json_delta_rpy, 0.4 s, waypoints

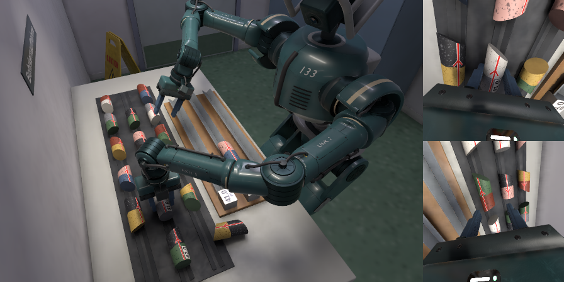R 470 -196 110, 48 1 -88, 88 1 48, 56. L 576 104 29, 1 0 -100, -100 0 -1, 41. Base. Camera 623 591 732, -27 -66 -70, -92 39 -1

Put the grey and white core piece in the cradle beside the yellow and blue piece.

{"right": {"position": {"x": -0.9, "y": 0.0, "z": 0.2}}, "left": {"position": {"x": -30.0, "y": -3.9, "z": 67.9}, "rotation": {"roll": 0.0, "pitch": -0.4, "yaw": 0.1}, "grip": 0.29}, "base": {"forward": 0.1, "left": 0.4, "turn_left": 0.0}}
